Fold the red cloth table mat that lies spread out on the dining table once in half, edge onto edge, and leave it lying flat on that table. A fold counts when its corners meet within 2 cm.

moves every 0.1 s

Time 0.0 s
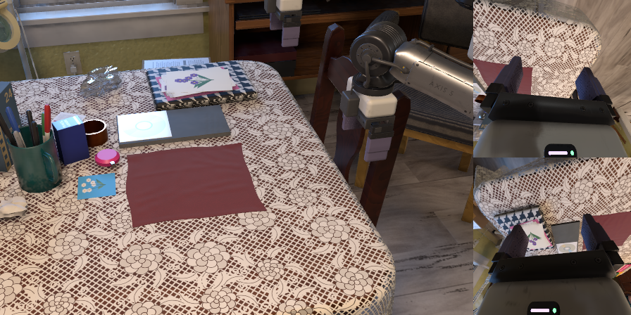C535 R527634565500600500521500402094e569599634 L556638456500600500521500402094e625609416

hold
R500497500 L500497500
R500490500e500491500 L500490500e500491500
R500482500e500482500 L500481500e500482500
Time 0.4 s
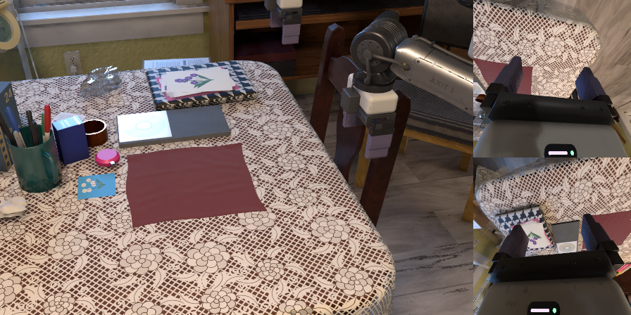C535 R528631565500600500521500402094e569598634 L556635456500600500521500402094e625608416

R499475500e500476500 L499475500e500476500
R500473500e500475499 L500473500e500475500
R500474500e500476499 L500474500e500476500
R500478500e500478500 L500478500e500478500
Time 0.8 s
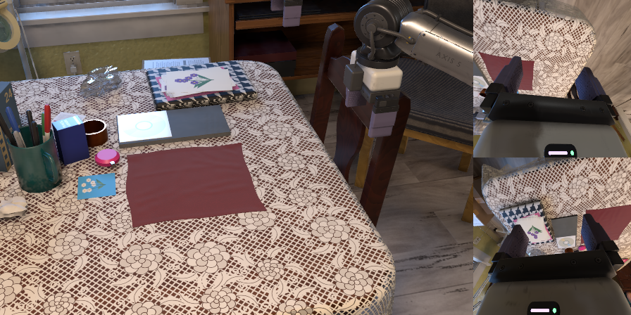C535 R527620565500600500521500402094e569588634 L556625456500600500521500402094e625598416

R500485500e500481501 L500485500e501481499
hold
hold
hold
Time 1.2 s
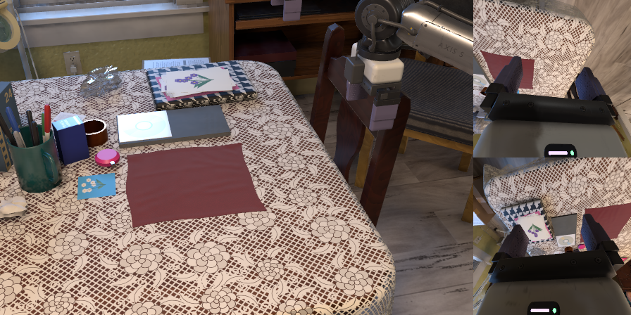C535 R527618565500600500521500402094e569583634 L556622456500600500521500402094e625593416

hold
hold
B501500500
B507500500
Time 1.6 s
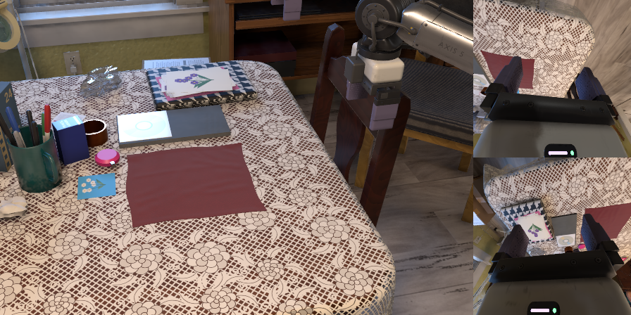C535 R527618565500600500521500402094e569583634 L556622456500600500521500402094e625593416

B519500500
B533500500
B545500500
B555501500
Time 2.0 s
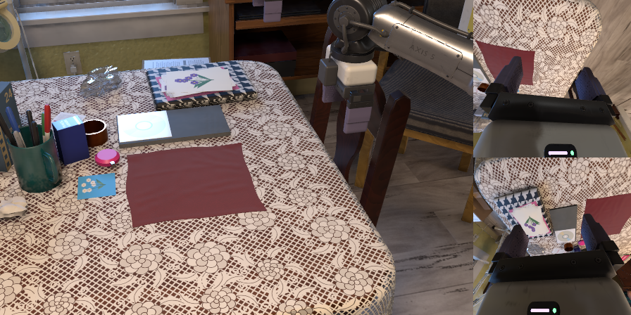C535 R513618562500600500521500402094e557583632 L542622453500600500521500402094e614593414

B562501500
B566500500
B567500500
B566500500
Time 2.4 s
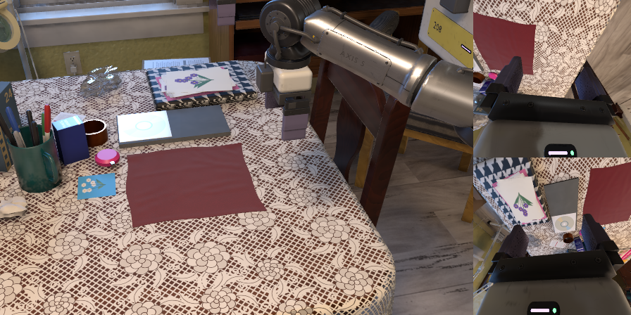C535 R487618556500600500521500402094e532583626 L515622447500600500521500402094e588593408

B562500500
B555501500
B545501500
B534500500
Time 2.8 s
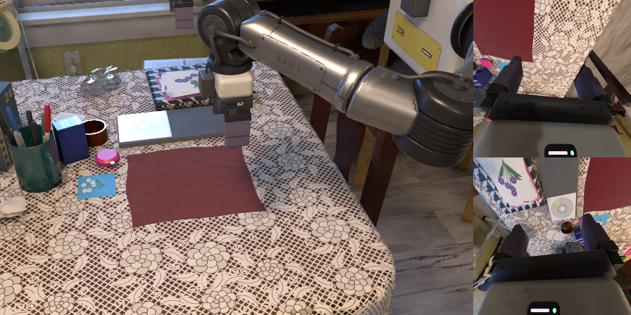C535 R467618551500600500521500402094e509583621 L495622442500600500521500402094e565593403

B521500500
B509500500
hold
hold
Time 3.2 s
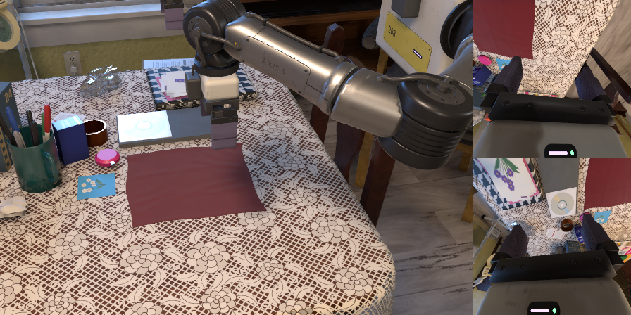C535 R462618551500600500521500402094e503583620 L491622441500600500521500402094e560593402

hold
hold
hold
L500500502500500500496
L496502512
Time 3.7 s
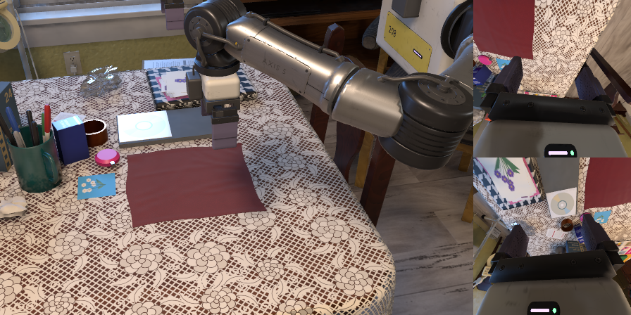C535 R462618550500600500521500402094e504583620 L491622441500600500521500402094e560593402

L492505525500500500489
L488509541
L486512550500500500492
L485514555
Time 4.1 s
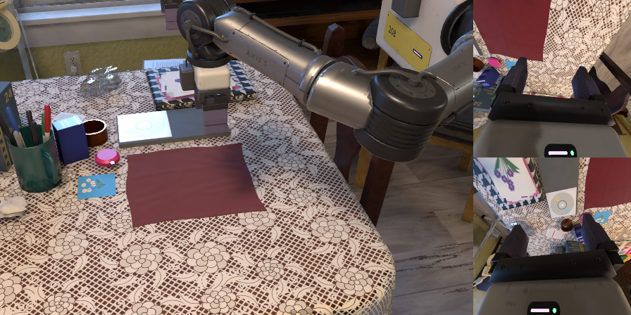C535 R462618550500600500521500402094e504583620 L486625456500600500521500402075e551594409

L484516555500500500492e469503533
L484517554e471504534
L484519554500501500490e472505537
L485522552
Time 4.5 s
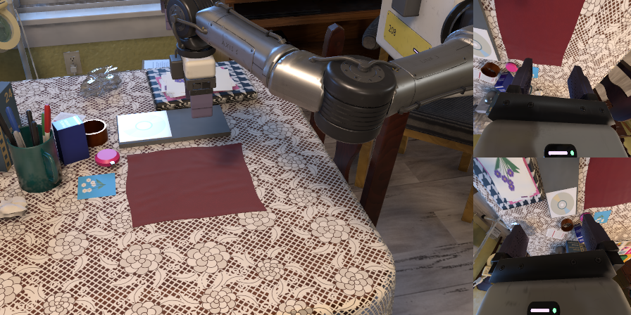C535 R462618550500600500521500402094e504583620 L480632478500600500521499402058e539596423

L486526552500500500488
L486527549501500501500
L486532547501500501485
L488537543
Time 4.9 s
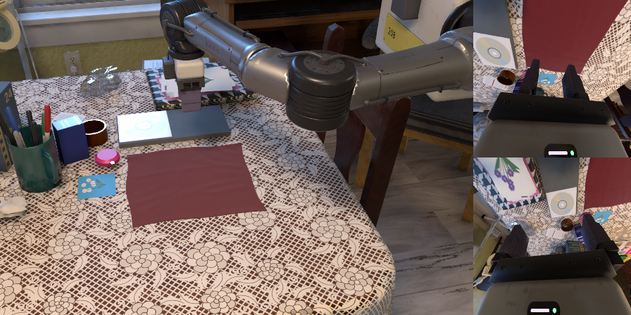C535 R462618550500600500521500402094e504583620 L474644499500600500520500402037e530602440

L489541540500501500492
L490547534e491521534
L492549527
L494546517500500501500
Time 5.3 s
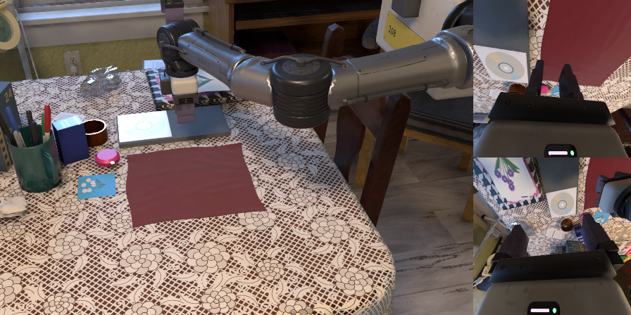C535 R462617550500600500521500402094e504583620 L470662514501600500520500402029e525611454

L497541510
L499530504
L499521501
L499511500
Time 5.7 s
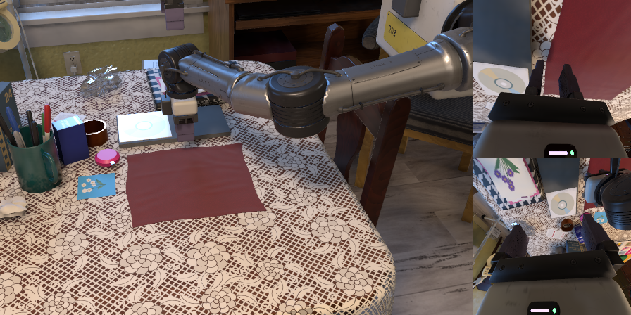C535 R462618550500600500521500402094e503583620 L469675516500600500520500402029e526619459

hold
hold
hold
L500508499
L501516498
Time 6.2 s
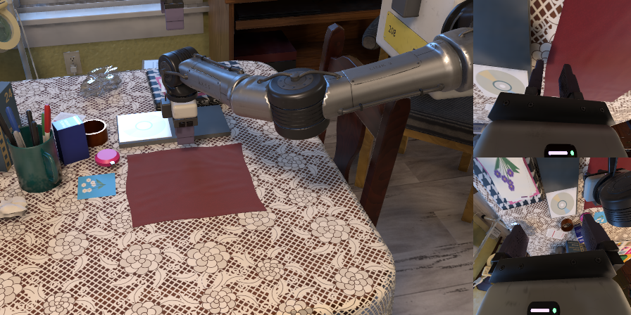C535 R462618550500600500521500402094e504583620 L469676516500600500520500402029e526620459

L501519498
L501516499
L500512500
L500510500500500500490
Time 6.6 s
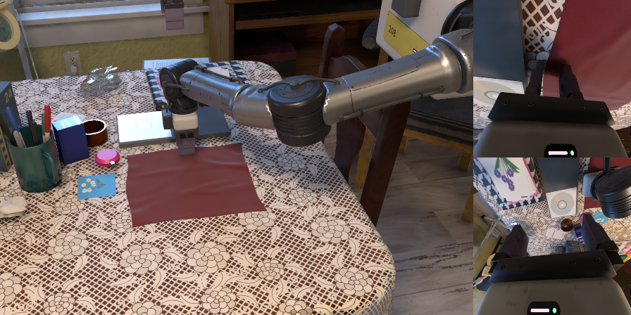C535 R462618550500600500521500402094e503583620 L469683516500600500520500402029e527624459

L500505499
L501504497500500500480
L501504496
L502504495500500500490
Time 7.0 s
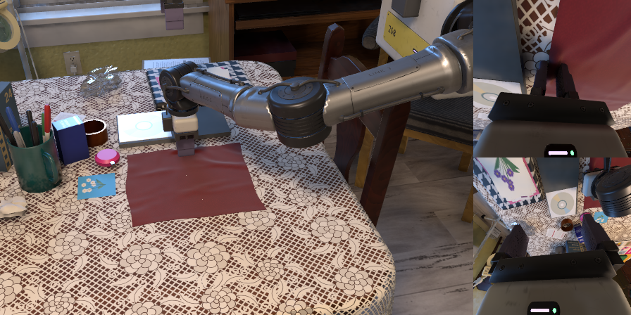C535 R462618550500600500521500402094e503583620 L469684515500600499520499402015e527624459

L502504496501500500493
L502504496501500500495e501499494
L503504495500500500495
hold
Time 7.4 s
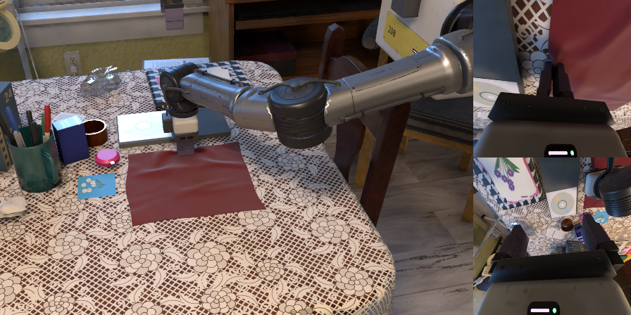C535 R462618551500600500521500402094e504583620 L469684513500600500520500402007e527623457

hold
hold
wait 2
L502492497
L502480495501500500500
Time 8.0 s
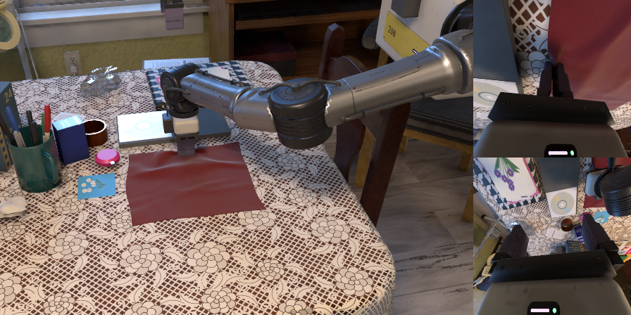C535 R462618551500600500521500402094e503583620 L470684513500600500520500402007e527623456

L502468490504500501500
L502463484506500501500
L504464477509500501500
L506468472511500502500e514490458
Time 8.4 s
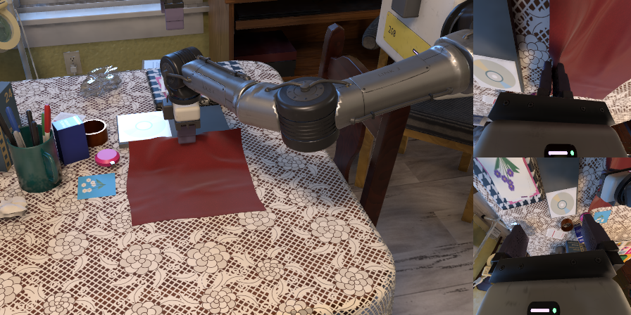C535 R462618550500600500521500402094e504583620 L471672508499600506519506402007e529618445

L507474467513500503500e519494454
L507479464514500502500e523497454
L508486462514500502500
L508493460515500503500
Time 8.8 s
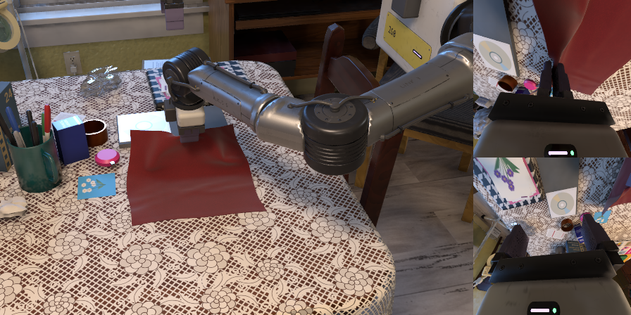C535 R462618550500600500521500402094e504583620 L474661493494596526519527406007e538616427

L509501460516500503500
L508508460516500503500
L508514463516500503500
L507520465516500503500
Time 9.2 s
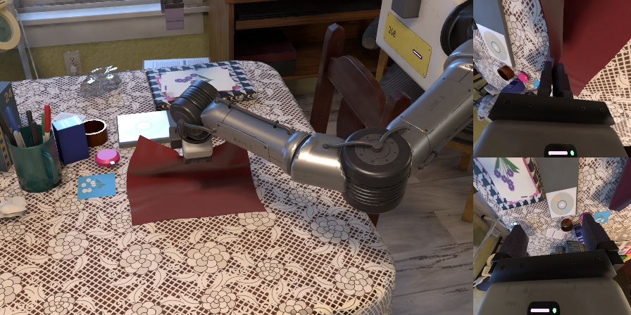C535 R462618550500600500521500402094e504583620 L477663476490587547517548414007e552623412

L507525467515500503500
L506527470512500502500
L505526475508500501500
L503524480504500501500e511509496
